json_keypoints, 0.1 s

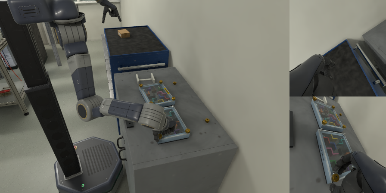R 305 -539 50, 0 0 -100, 83 56 0, 30, tips 14 24 124, 24 69 126, 7 69 125, -10 40 66, -21 39 59. L 402 290 302, 0 0 -100, -99 12 0, 71, tips 15 12 123, 15 -104 124, 6 -44 74, -10 -41 66, -21 -39 60. Base. Camera 17 -979 643, 36 72 -60, 90 -44 0
{"right": {"points": [305.6, -538.9, 170.0, 284.8, -553.2, 50.1, 326.0, -525.0, 49.9], "thumb": [14.4, 24.3, 124.1], "index": [23.6, 69.2, 125.7], "middle": [6.7, 68.9, 125.0], "ring": [-9.8, 40.2, 66.1], "little": [-20.9, 39.5, 59.4]}, "left": {"points": [402.0, 290.5, 422.1, 356.4, 296.0, 302.2, 446.9, 285.0, 302.0], "thumb": [15.0, 12.3, 122.8], "index": [15.0, -104.1, 124.2], "middle": [6.2, -43.6, 74.4], "ring": [-9.5, -40.7, 66.0], "little": [-21.1, -39.3, 59.8]}, "base": [0.0, 0.0, 0.000]}

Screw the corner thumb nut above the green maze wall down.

{"right": {"points": [305.8, -538.9, 170.3, 288.4, -557.4, 50.4, 322.7, -520.8, 50.3], "thumb": [14.6, 24.0, 124.2], "middle": [6.6, 69.0, 124.9], "ring": [-9.9, 40.3, 65.7], "little": [-20.7, 39.5, 59.5]}, "left": {"points": [402.1, 290.4, 422.2, 356.6, 295.9, 302.3, 447.0, 284.9, 302.1], "thumb": [15.0, 12.5, 123.4], "index": [15.0, -105.8, 124.3], "middle": [6.2, -43.7, 74.7], "ring": [-9.5, -40.8, 66.0], "little": [-21.3, -39.3, 59.6]}, "base": [-0.2, 0.1, 0.000]}
